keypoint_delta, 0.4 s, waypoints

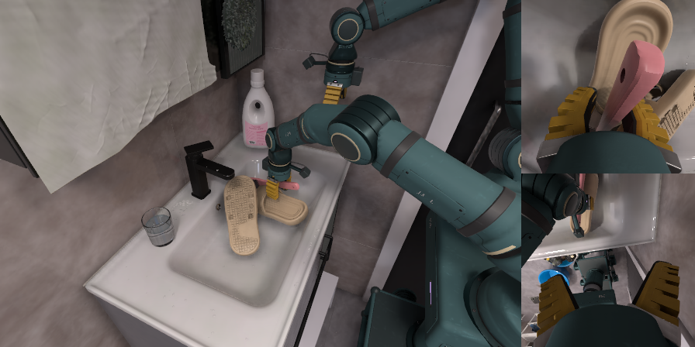R 191 335 715, 0 100 0, 42 0 91, 87. L 48 616 698, 0 100 0, -62 0 -79, 34. Camera 613, -1 62 79, 100 2 0

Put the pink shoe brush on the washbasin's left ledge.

L498499503506500500500500493
